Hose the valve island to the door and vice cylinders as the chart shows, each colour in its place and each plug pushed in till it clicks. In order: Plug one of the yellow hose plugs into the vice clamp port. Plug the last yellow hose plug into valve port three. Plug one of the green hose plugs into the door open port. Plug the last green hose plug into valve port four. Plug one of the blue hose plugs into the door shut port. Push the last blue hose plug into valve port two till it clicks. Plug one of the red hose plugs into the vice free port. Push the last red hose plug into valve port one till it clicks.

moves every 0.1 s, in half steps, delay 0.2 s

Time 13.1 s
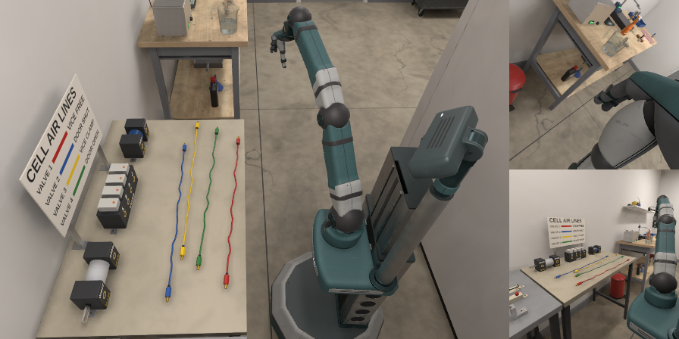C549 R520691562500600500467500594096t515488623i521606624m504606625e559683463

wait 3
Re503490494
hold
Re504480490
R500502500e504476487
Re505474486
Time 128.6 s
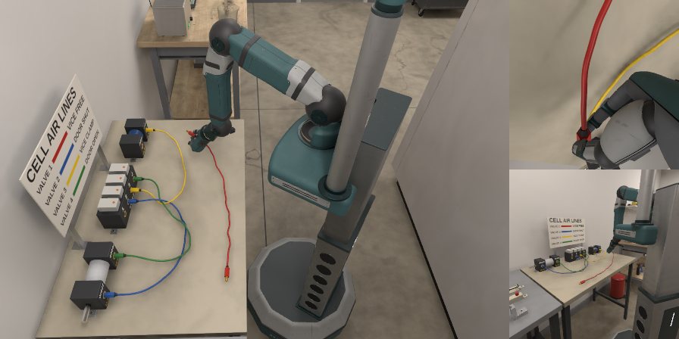C549 R432756515451532581459574446007t516528624i517554626m506545563e476628482

R448508489516472485500t501516496i502483494
R448510489516472485500t501513497i503485495
R444512490516470485500i503485494
R439516490515472486500t501516496i503482493
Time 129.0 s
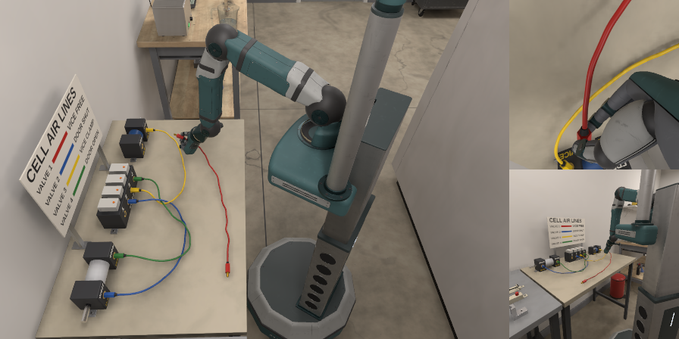C549 R420758513438528573480584450007t517528624i516555626m506545563e473630479

R432530492512476489500t501519494i503480491
R426538493510480492500t501522493i504478490
R430534494504486496500t502524492i505476489
R442522496t502526491i505474487
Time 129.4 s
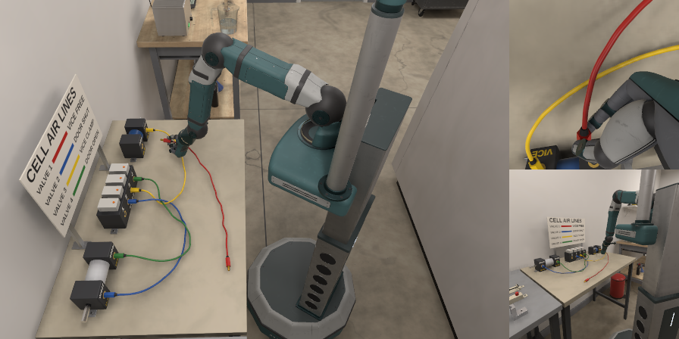C549 R409761511428527563496590457007t517528624i516554626m506545563e470637477

R463510496500498500500
R481502497500498500500
R491500498t501522493i504478490
R493500499t501515496i503485494m500500499
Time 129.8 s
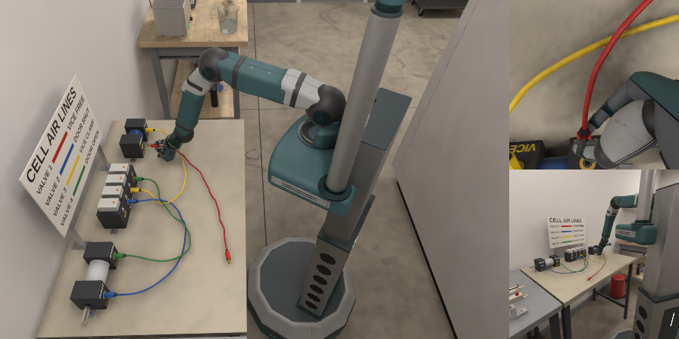C549 R394767510423528558502591460006t517528624i516554626m506545563e467646475

Rt500512497i502488496
R497498500
R499498499i501487495
hold
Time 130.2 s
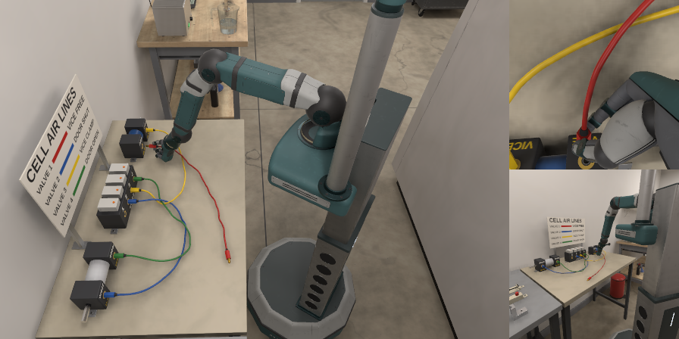C549 R393767510423528558503591460007t517528624i517554626m506545562e467646475

hold
R499500501501498499500
R493498502504492496500
R487498502510486492500
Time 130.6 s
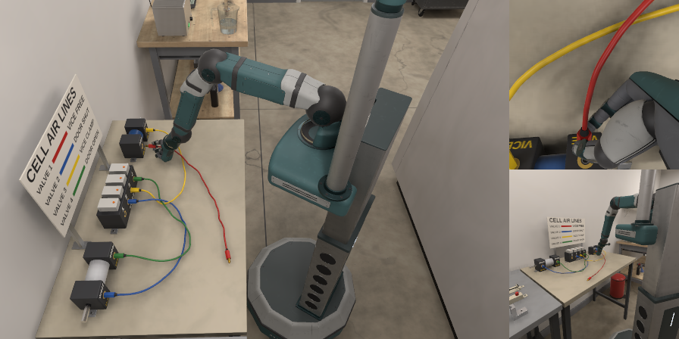C549 R392767509423528558503591460007t516528624i516554626m506545562e467646475

R489498501
R492500500
R493500499
R494500500499500499500
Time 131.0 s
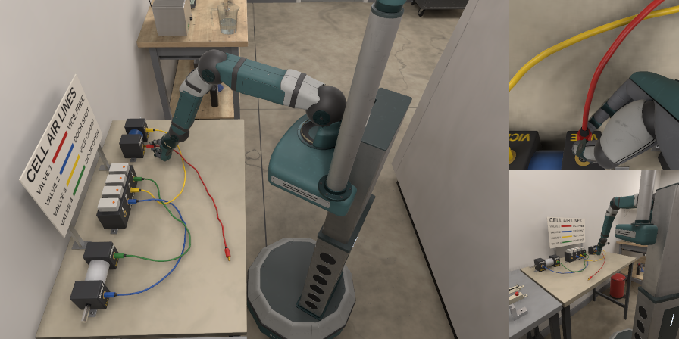C549 R390767509420528554509593464007t516528624i516554626m506545562e467647475

hold
hold
hold
hold
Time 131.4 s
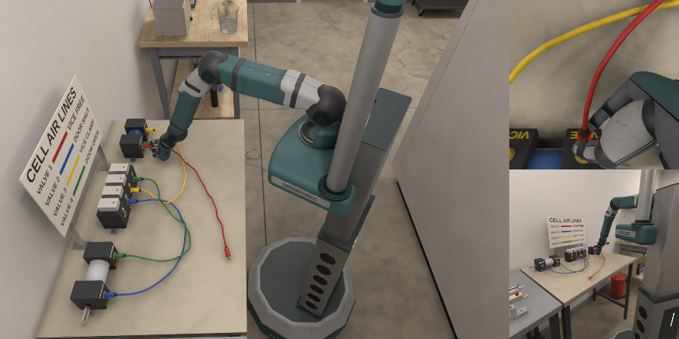C549 R389767510421529553509593464007t516528624i516554626m506545562e467647474

hold
hold
hold
R494498500501498501500t501518494i504481492m500500501
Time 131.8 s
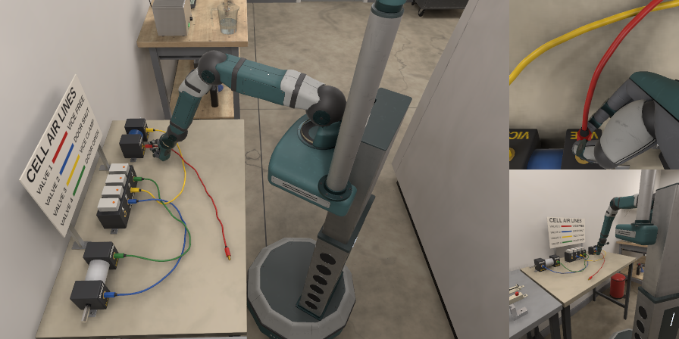C549 R389767510421529553509593464007t516528624i516554626m506545562e467647474

R490498502t501522493i504478490
R489498501501498501500
R487498502t501526491i505473487
R485498502t502531488i506469484
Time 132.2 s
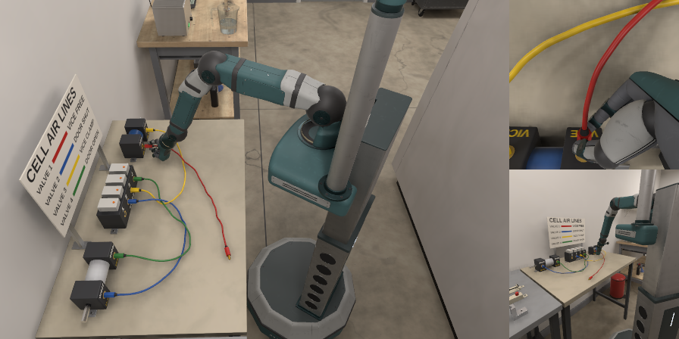C549 R388767510420528553509593464006t516528624i516554626m506545563e467648474

R480496501t503535485i507466480
R480494501t504539482i508462476
R475492501t504542479i509459472
R470492503t504543477i510457470
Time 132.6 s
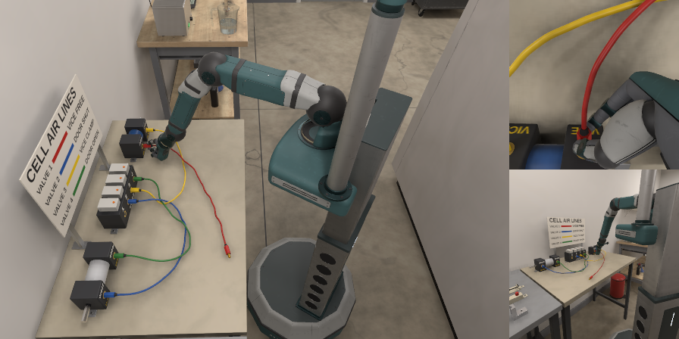C549 R387767510420528553509593464005t516529624i516554626m506545563e466649474

R468492503t504543477i510457469
R470494503t505542478
R476492503
R489498501
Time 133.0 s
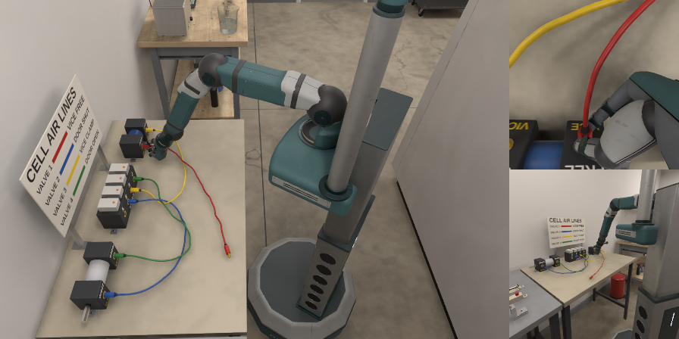C549 R385766510420529553510593464004t517531623i516555626m506545563e466649474

R500504500
R506506500
R506504500
R504504498
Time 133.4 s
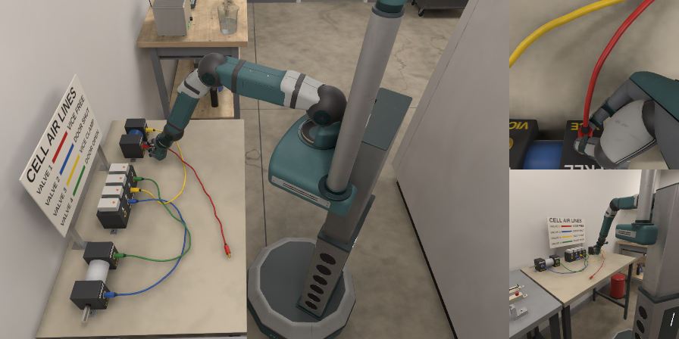C549 R385766510420528553509593465004t517531623i516556626m506545563e466649474

hold
hold
R501500501t502523492i505475489
R499496501500500500500t501500500i500499500
R497496500t500498500i500502500
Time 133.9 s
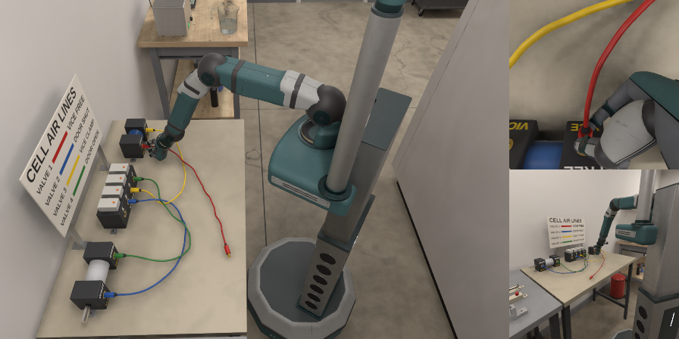C549 R385767510419527553508593465004t516531623i516556626m506545563e466649474

Rt500496500i500504500
Rt500491500i500512499m500500502
Rt499492501i499512498m500501504
Rt499498501i499508499m500500505
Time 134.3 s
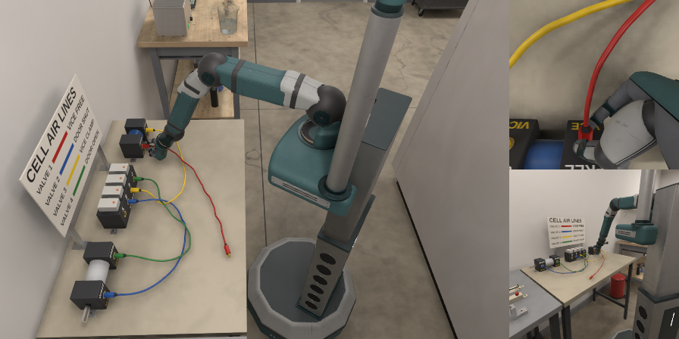C549 R385766510419527553508593465009t516528623i516560627m506545563e466649474

Rt499503501i499502500m500497506
Ri500498500m500497505
Rm500499504
R501498499t500495500i500504500m500501504
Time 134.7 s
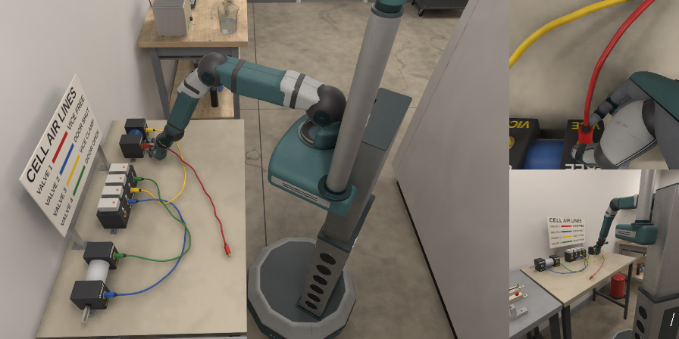C549 R385766510419527553508593465017t515525625i515570626m506543569e466649474

R511484488497502500500t500492500i500508500m500500502
R523470475494504503500i500507500m500501502
R536462454486512506500
R545460441478520507500
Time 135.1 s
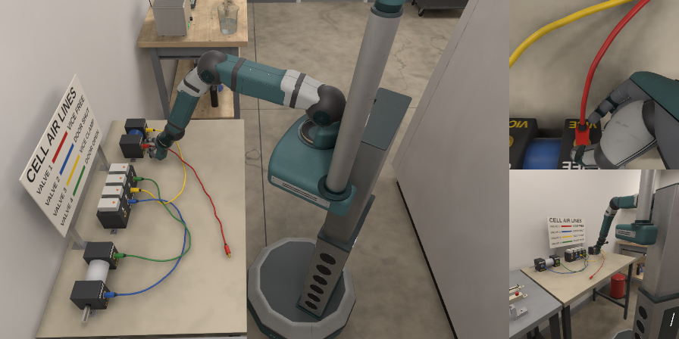C549 R387764508420528553508593463023t515520625i515574626m506543573e466647474

R546466440475524507500
R544476442474526508500
R541482445474526508500
R538484446474524508500
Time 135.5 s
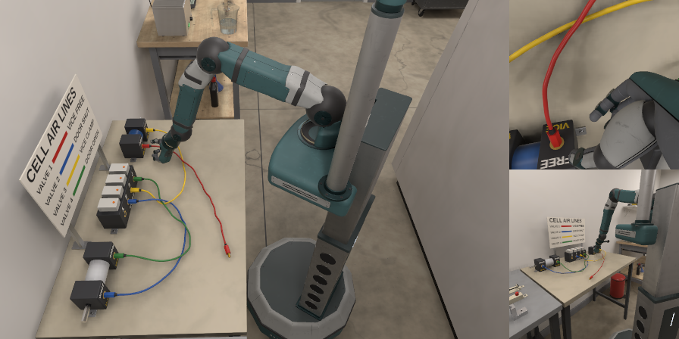C549 R397756496427532560496586449027t515518625i515576625m506544574e468634469

R537484447475524507500
R537486450473524506500
R536488451473526506500
R534490450473524506500
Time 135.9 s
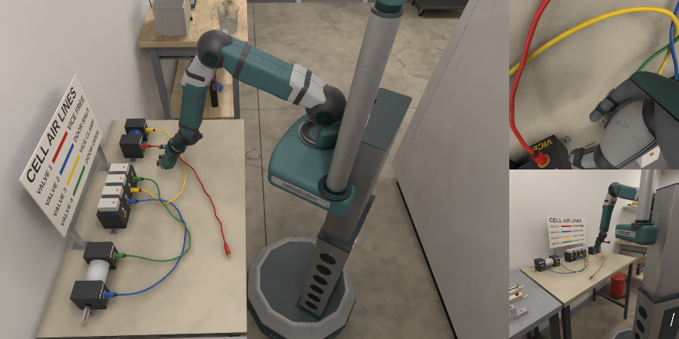C549 R406753485437541566481574435027t515518625i515576625m506544574e469626463

R534490450473524506500
R536492451473524506500
R534492453472524504500
R534492453472524504500
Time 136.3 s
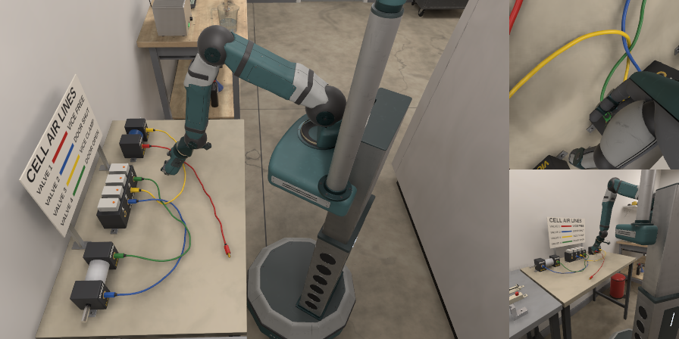C549 R414751475447552567465558427027t515518625i515576625m506544574e471620458

R533492454472524504500
R533492454473524503500
R533494454473524503500
R533494454472524501500
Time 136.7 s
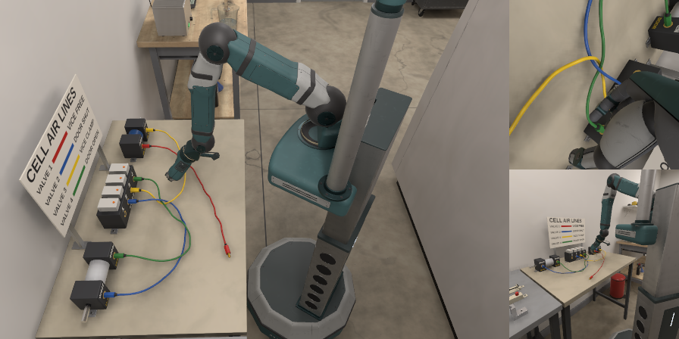C549 R422750465458564564449542425027t515518625i515576625m506544574e473616453

R533494454472524501500
R535496456472524501500
R535496456472524501500
R535496456472524501500
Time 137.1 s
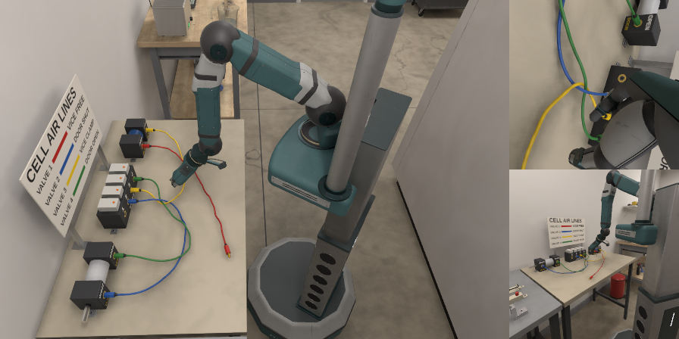C549 R430749455468576556435525428027t515518625i515576625m506544574e475612448

R535496456472524501500
R535496456473524500500
R535498456472522499500
R535498456472524499500
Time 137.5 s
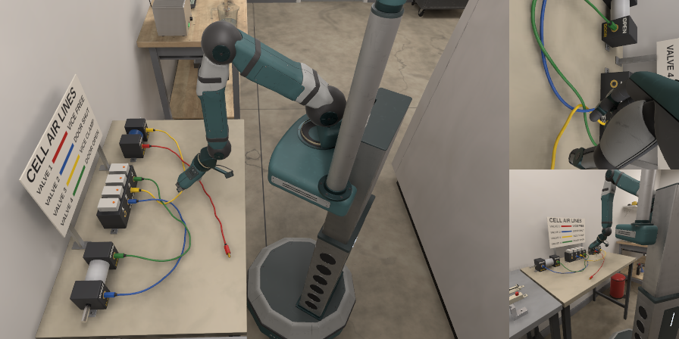C549 R438749445477587544422511438027t515518625i515576625m506544574e476610444

R535500456472524499500
R535500456472522499500
R535502456472522499500
R536502454470522497500
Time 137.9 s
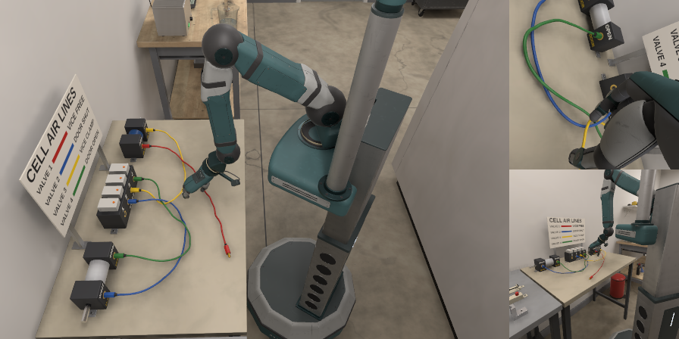C549 R446749435484595528413499451027t515518625i515576625m506544574e477609439

R537504456470522494500
R537506456470522494500
R537508456470522494500
R536508454470520494500
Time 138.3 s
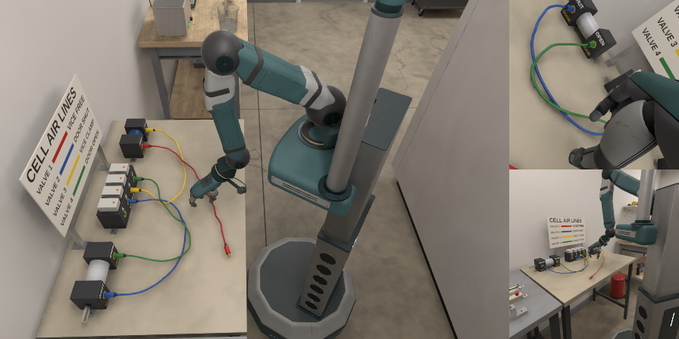C549 R454749425490599508406493468027t515518625i515576625m506544574e477611433

R539510454470520494500
R536512457473518494500
R521508473483510495500
hold
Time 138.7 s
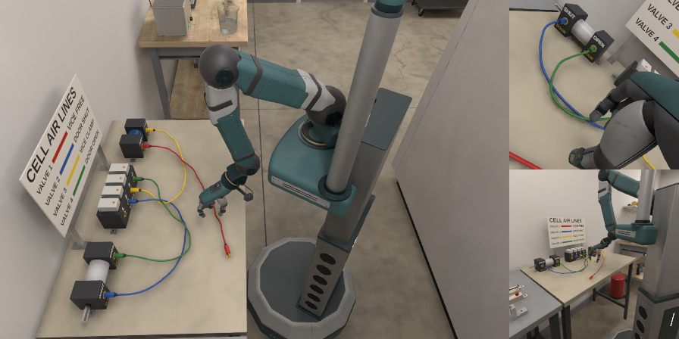C549 R462751415494599488402492485027t515518625i515576625m506544574e476615426

hold
R500500500500500500500
hold
hold
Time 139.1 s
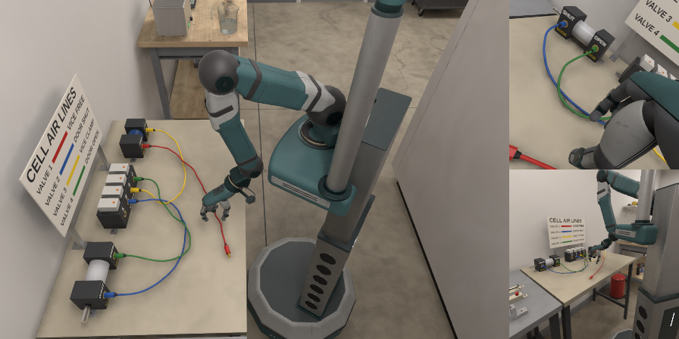C549 R464752413495598483401493488027t515518625i515576625m506544574e476617423

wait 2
R500502500e494502497
Re490504496
Re486504495
Re483506495
Re483506495
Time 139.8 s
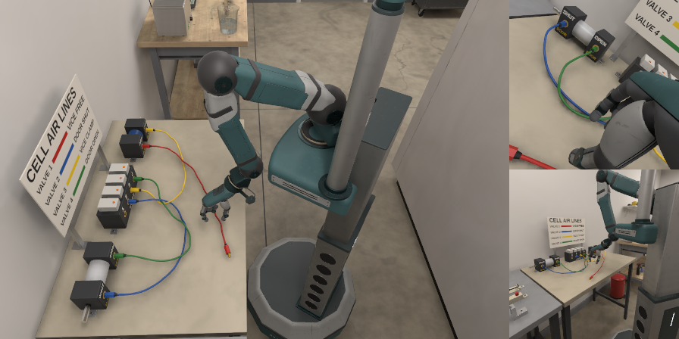C549 R464752413495598483401493488027t515518625i515576625m506544574e475617422

Re483506495
Re483506495
Re483506495
Re486506495
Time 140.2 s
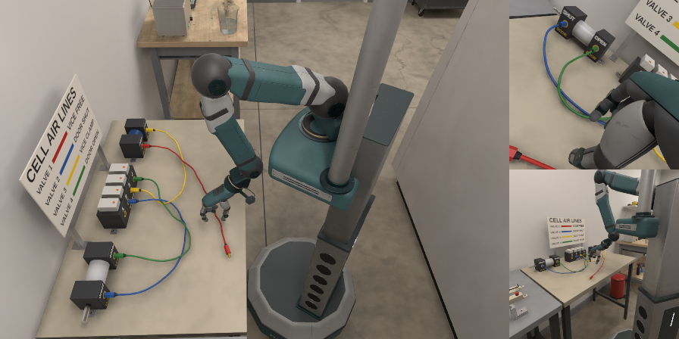C549 R464752413495598483401493488027t515518625i515576625m506544574e471618421

Re487506496
Re489504498
Re490504496
Re491502498
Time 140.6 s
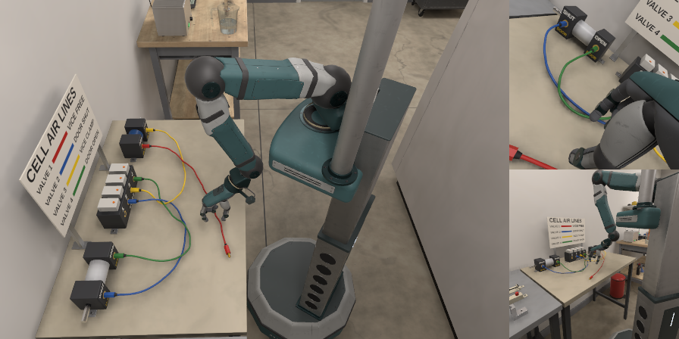C549 R464752413495598483401493488027t515518625i515576625m506544574e468619420

Re493502499
R501498501e496500499
Re497500500
Re497500500
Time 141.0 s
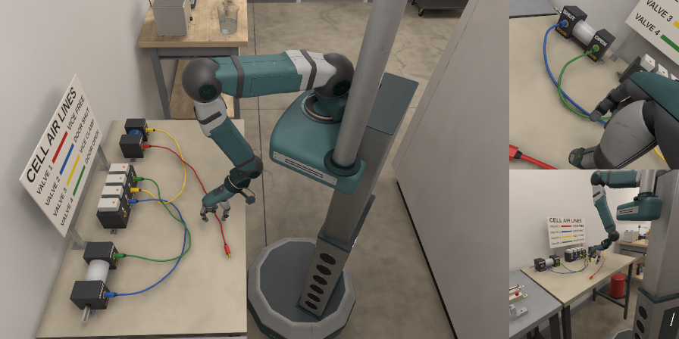C549 R464752413495598483401493488027t515518625i515576625m506544574e466620420

hold
Re499498499
hold
hold
